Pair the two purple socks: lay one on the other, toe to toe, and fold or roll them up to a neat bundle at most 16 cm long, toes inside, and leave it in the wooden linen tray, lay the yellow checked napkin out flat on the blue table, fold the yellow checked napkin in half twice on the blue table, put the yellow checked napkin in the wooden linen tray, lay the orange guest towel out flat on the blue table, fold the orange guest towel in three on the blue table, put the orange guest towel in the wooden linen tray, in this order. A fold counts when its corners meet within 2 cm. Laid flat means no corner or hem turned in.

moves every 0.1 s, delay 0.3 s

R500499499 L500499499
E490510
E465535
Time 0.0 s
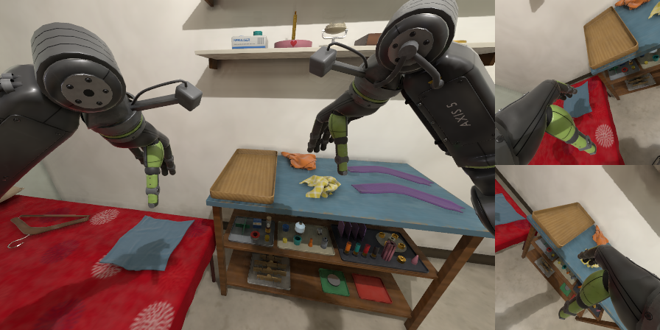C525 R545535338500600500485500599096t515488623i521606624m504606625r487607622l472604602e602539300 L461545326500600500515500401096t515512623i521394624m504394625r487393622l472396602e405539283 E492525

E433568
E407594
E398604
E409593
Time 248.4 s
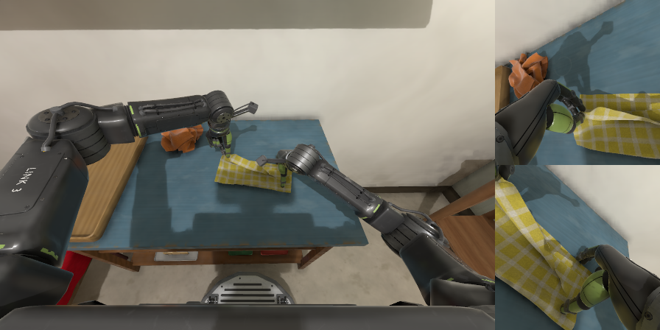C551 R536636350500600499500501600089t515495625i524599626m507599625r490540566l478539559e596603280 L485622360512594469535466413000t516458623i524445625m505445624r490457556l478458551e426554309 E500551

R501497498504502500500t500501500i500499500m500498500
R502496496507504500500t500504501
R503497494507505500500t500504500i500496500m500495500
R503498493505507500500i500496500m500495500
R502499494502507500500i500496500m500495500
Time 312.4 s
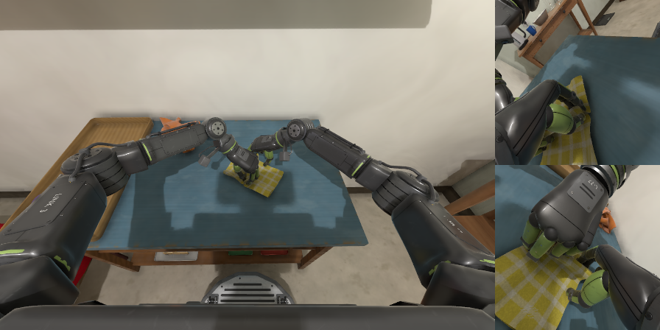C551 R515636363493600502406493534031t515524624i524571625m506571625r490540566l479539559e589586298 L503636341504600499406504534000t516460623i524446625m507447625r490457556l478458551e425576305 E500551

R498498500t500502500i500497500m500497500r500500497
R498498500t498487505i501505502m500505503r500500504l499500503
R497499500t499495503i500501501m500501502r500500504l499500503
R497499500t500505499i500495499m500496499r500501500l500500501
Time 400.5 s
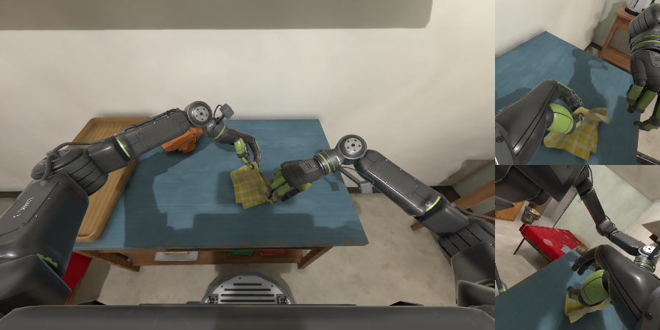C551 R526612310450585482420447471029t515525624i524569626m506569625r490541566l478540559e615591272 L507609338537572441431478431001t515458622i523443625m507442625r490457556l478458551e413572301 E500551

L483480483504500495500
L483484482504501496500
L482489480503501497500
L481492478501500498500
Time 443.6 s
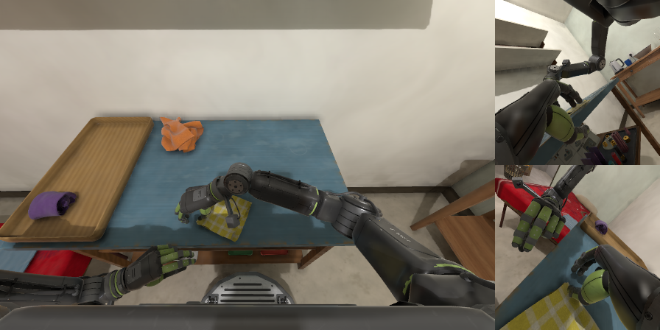C551 R463634305476597496404476487024t515527624i524567626m506567625r490541566l478540559e569602293 L462639274575557533448582476044t515483624i524423625m506423625r490460566l478461560e376568253 E500551

R501491500 L496485500499500503500t500499500e492483480
R502487499 L494479500499500504500i500501500m500501500
R502486499 L492477500498500504500m500501500
R502488499 L493476501498500503500t501495500i500502500m500502500r500500499l501499499
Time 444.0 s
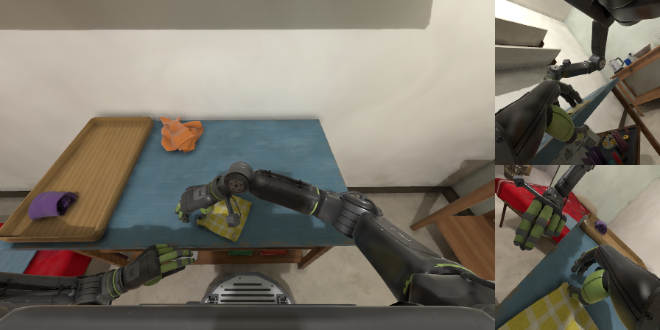C551 R463633305476597496404476487024t515527624i524567626m506567625r490541566l478540559e569602293 L461636274574559533446581476044t515483624i524423625m506423625r490460566l478461560e374565248 E500551

R503491500 L493477501498500503500t501500500i500500501m501500500r500499500l501500500
R505494499500501501500 L494482501499500504500t500496500i500502500m500502500r500500499
R507496497500502502500 L497487501499500504500t499500500i500501500m500501500r500500501
R511497496500502502500 L500493504498501505500t500495499i500503499m500502499r500500499l500500499
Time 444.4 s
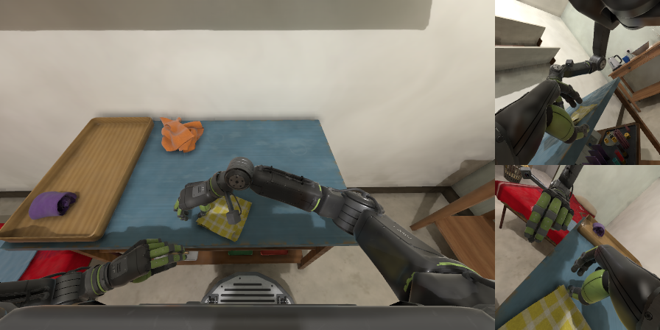C551 R464628305476597496404476487024t515527624i524567626m506567625r490541566l478540559e570600294 L457626275570565531441576473040t515480624i524424626m507425625r490460566l479461559e371554237 E500551

R516497494500501502500 L503497508497502507500t500499500i500502500m500502500r500500501l499500500
R519498492500501503500 L504498514497501508500t500497500i500503500r500500499
R522499491500502503500 L506498519497501508500t500500501m500502501r500500501l500500501
R525499491500502502500 L507499523497501508500t500496500i500502500m500502500r500500499l501500500
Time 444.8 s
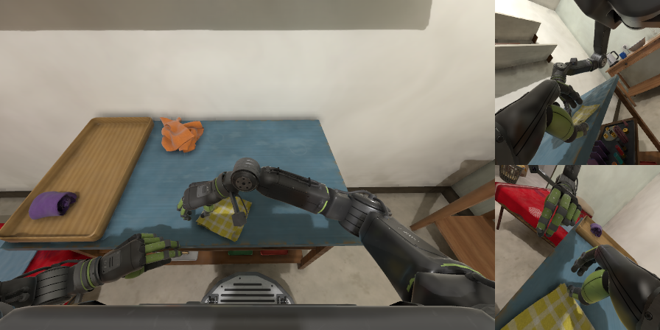C551 R469627303473596497404473489024t515527624i524567626m506567625r490541566l478540559e575601292 L457624277564572528434570472035t515477624i524427625m507427625r490460566l479461559e371550231 E500551

R526498490500502502500 L508499526497501508500t500499500m500503500r500500501
R527498489499501503500 L508499529497501508500t500501500i500501500m500502500
R528499489499501502500 L509499531497501508500t500501500m499500500
R527499490500502502500 L509499531497501508500t500495499i500502499m500501499r500500499
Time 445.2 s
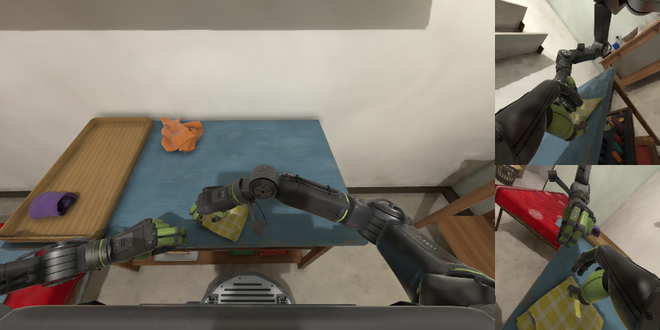C551 R478626300470595498405470492024t515527624i524567626m506567625r490541566l478540559e587603287 L458624286557579524427561470030t515475624i524430625m506429625r490460566l479461559e371551234 E500551

R525499490500502502500 L509499530497501508500t500498500i500503500m500502500r500500499
R523499490499501502500 L508499528497501508500t500495499i500503500m500503500
R521499492499501503500 L508499525496501508500t500500501m500503501e505503526
R518499493500502503500 L507499520496501508500t500496499m500502499
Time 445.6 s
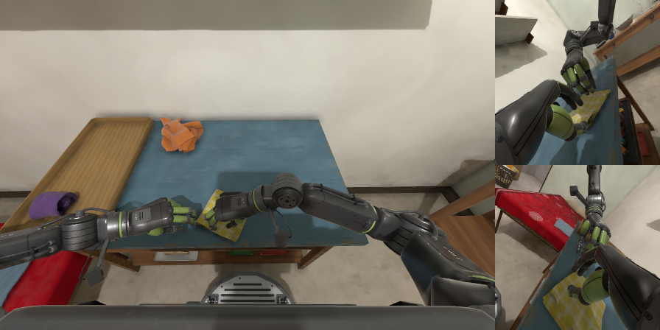C551 R490626295466594499406466494024t515527624i524567626m506567625r490541566l478540559e599602279 L462625301546587518419549469026t515473624i524432625m506431625r490460566l479461559e372555244 E500551

R514499495 L506499516497501508500t500502500m501500500
R508499497500501501500 L503499509t500501500m500501500
L501499502m500500501
hold
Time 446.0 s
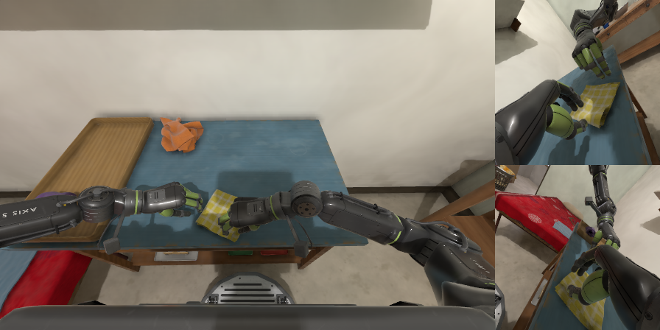C551 R497626293463593499407463497024t515527624i524567626m506567625r490541566l478540559e607600273 L464625309536592513413538469023t515471624i524433625m507433625r490460566l479461559e374554255 E500551

hold
hold
hold
hold
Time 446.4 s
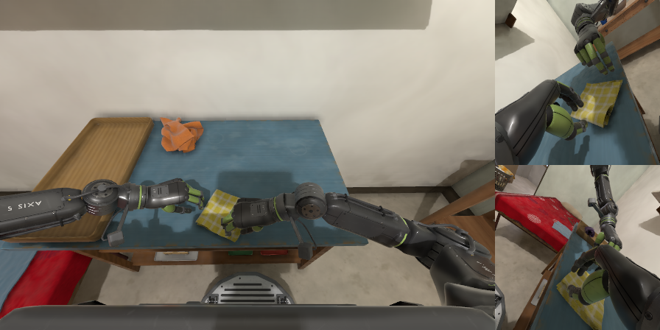C551 R497626292463593499407463497024t515527624i524567626m506567625r490541566l478540559e608599272 L464625309536592513413538468024t515473624i524433625m506433626r490460566l479461559e374554256 E500551

R501499499
L501500499
hold
L501499500500500501500
hold
R501501500 L501501499500503500500
R501504500 L501504499500508499500
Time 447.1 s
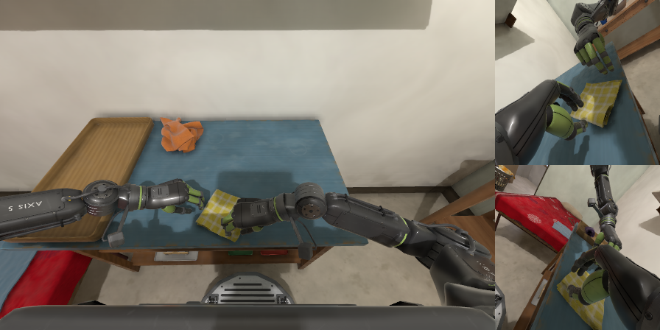C551 R497626292463593499407463497024t515527624i524567626m506567625r490541566l478540559e608599272 L464625309535593513413538468024t515473624i524433625m506433626r490460566l479461559e374554257 E500551

R500507499 L502507499500512498500t500501500m500499500
R500508499 L502509499500513498500
R500509499 L502510499501513498500i500499500
R500510499 L503510499501513497500
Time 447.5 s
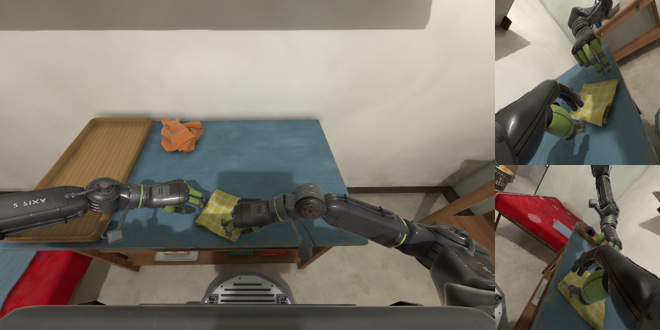C551 R497628292463593499407463497024t515527624i524567626m506567625r490541566l478540559e608600272 L464627309538592509411539477024t515473624i524433625m506433626r490460566l479461559e375556259 E500551

R500510499 L503510498500513497500t500501500
R501509499 L502509498500513498500
R501507499 L502507499500513499500i500499500m500499500
R500504499 L503505499500513499500
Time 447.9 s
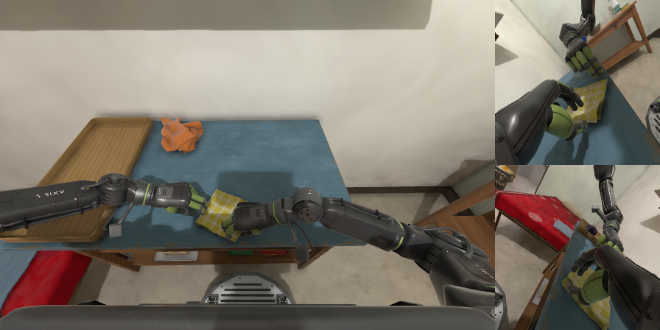C551 R497633292463593499407463497024t515527624i524567626m506567625r490541566l478540559e607601271 L465632308543590501410543498026t515474624i524432625m506433626r490460566l479461559e378560264 E500551

L503503499500510499500
R501500500 L504501498
R500500500
R499499500 L502499498
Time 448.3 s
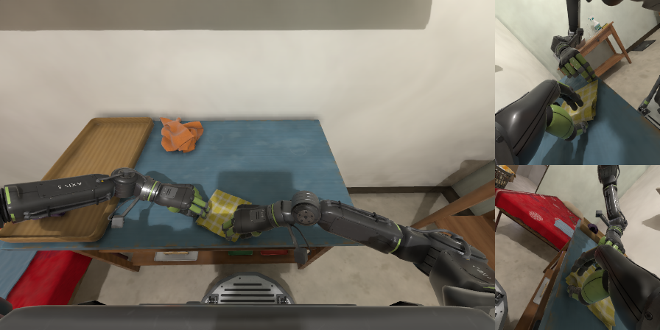C551 R497635292463593499407463497024t515527624i524567626m506567625r490541566l478540559e607602270 L466634308544589494411545512027t515474624i524432625m506432626r490460566l479461559e381563271 E500551

R497499501
R496499502
R495499502
R495499501
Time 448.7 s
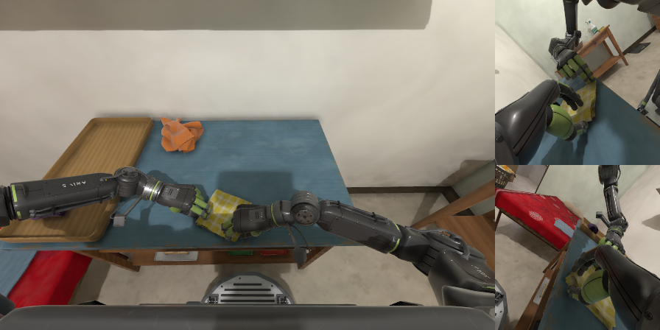C551 R496635293463593499407463497024t515527624i524567626m506567625r490541566l478540559e606602270 L467634307544589494411545512028t515474624i524432625m506432626r490460566l479461559e381563271 E500551

R496499501
R497498501
R498498500
hold
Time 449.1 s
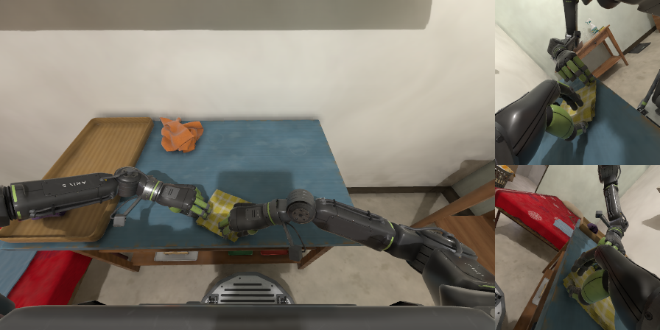C551 R494635293463593499407463497024t515527624i524567626m506567625r490541566l478540559e604603272 L467634307544589494411545512028t515474624i524432625m506432626r490460566l479461559e381563271 E500551

R502499499 L501499499501500502500
R504498498 L502499499501500506500
R506497497 L503499499502500509500
R507496496 L504499499502500509500
